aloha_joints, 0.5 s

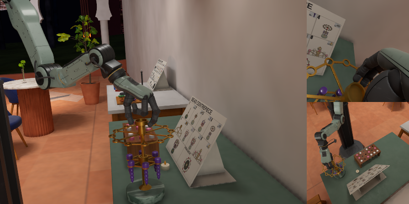R joints 49 21 91 12 -77 -19, 529 -434 290, -1 -1 -100, 87 -49 0, 55, tips 19 19 149, 30 93 150, 8 94 150, -13 49 80. Torso joints 819. Camera 400 -1418 594, 17 96 -23, 98 -19 -5
[0.860, 0.371, 1.583, 0.201, -1.343, -0.334, 0.48, 0.019, 0.019, 0.149, 0.030, 0.093, 0.150, 0.008, 0.094, 0.150, -0.013, 0.049, 0.080, 0.819]

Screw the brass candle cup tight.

[0.961, 0.548, 1.290, 0.584, -1.551, -1.089, 0.48, 0.019, 0.019, 0.149, 0.030, 0.093, 0.150, 0.008, 0.094, 0.150, -0.013, 0.049, 0.080, 0.819]
